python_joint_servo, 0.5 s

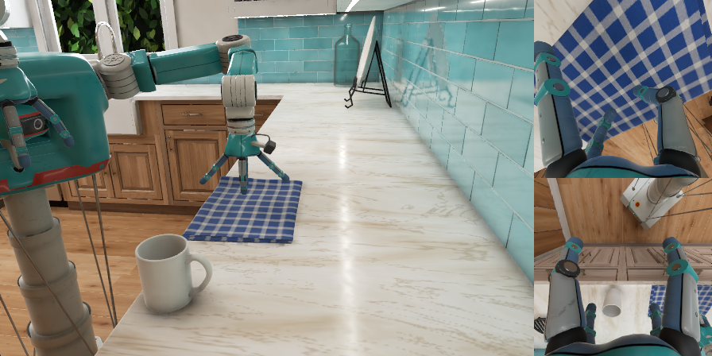R joints 106 28 -69 84 107 -97 -10, 418 1 233, 0 0 -100, 0 100 0, 126, tips 0 -73 123, 72 0 123, 0 72 123, -72 0 123. L joints 69 86 -73 108 -85 78 1, 420 417 63, 0 0 -100, 81 -58 0, 37, tips 0 28 124, 96 0 108, 0 -23 123, -96 0 109. Torso joints 477. Camera 1141 -23 401, -77 53 -36, 58 81 -3
right.servo_j([1.854, 0.482, -1.212, 1.459, 1.868, -1.699, -0.174])
right.gripper.move(0.126)
right.move_thumb(0.000, -0.073, 0.123)
right.move_index(0.072, 0.000, 0.123)
right.move_middle(0.000, 0.072, 0.123)
right.move_ring(-0.072, 0.000, 0.123)
left.servo_j([1.202, 1.506, -1.282, 1.879, -1.479, 1.364, 0.013])
left.gripper.move(0.037)
left.move_thumb(0.000, 0.028, 0.124)
left.move_index(0.096, 0.000, 0.108)
left.move_middle(0.000, -0.023, 0.123)
left.move_ring(-0.096, 0.000, 0.109)
torso.move(0.477)

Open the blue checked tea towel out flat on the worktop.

left.servo_j([1.232, 1.420, -1.278, 1.882, -1.495, 1.391, 0.458])
left.gripper.move(0.006)
left.move_thumb(0.000, 0.011, 0.118)
left.move_index(0.090, 0.000, 0.113)
left.move_middle(0.000, -0.002, 0.115)
left.move_ring(-0.093, 0.000, 0.112)
